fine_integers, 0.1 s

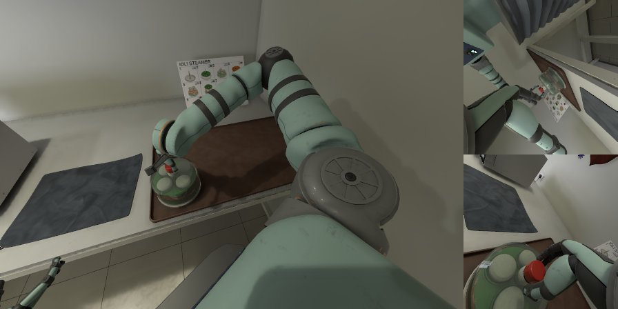R 428 -132 1142, -1 0 -100, 100 0 -1, 46, tips 13 10 104, 18 68 105, 4 69 105. L 369 224 1141, 90 -38 -21, 39 92 0, 81, tips 13 10 103, 18 -89 104, 3 -90 105. Base. Head -44 47. Camera 53 -54 1549, 49 -47 -73, -69 -72 1
42819,-13239,114201,-22145,-22220,117,4586,1259,994,10405,1820,6826,10547,380,6854,10536,36882,22418,114065,3575,17568,-2917,8060,1275,1040,10329,1780,-8908,10424,342,-8957,10524,0,0,0,-7632,8155

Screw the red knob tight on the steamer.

42784,-13380,114230,-17096,-26326,8,4697,1243,916,10404,1865,6867,10545,382,6918,10535,36874,22394,114069,3571,17566,-2914,8060,1268,1029,10332,1784,-8901,10427,340,-8950,10525,1,3,2,-7629,8155
